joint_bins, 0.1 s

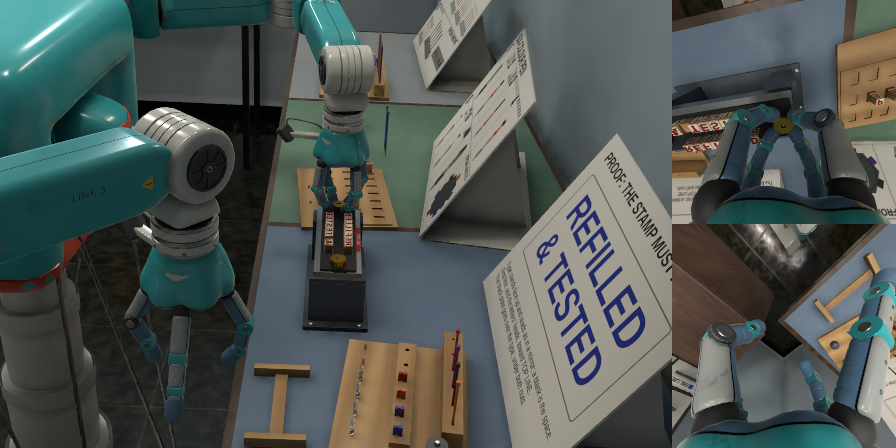R joints 66 93 -56 128 103 -88 47, 343 -360 179, 0 0 -100, 100 8 0, 57, tips 0 -35 123, 96 0 109, 0 35 123, -95 0 110. L joints 86 43 -79 99 -88 83 -158, 452 122 105, 0 0 -100, -64 77 0, 17, tips 0 15 123, 15 0 123, 0 -16 123, -15 0 123. Torso joints 455. Base. Camera 516 -965 678, -5 87 -49, 100 9 5

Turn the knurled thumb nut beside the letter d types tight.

128 128 128 128 128 128 128 115 128 128 128 128 128 128 128 128 128 128 128 128 128 128 128 128 127 128 123 4 128 128 128 128 128 128 128 128 128 128 128 128 128 128 128 128
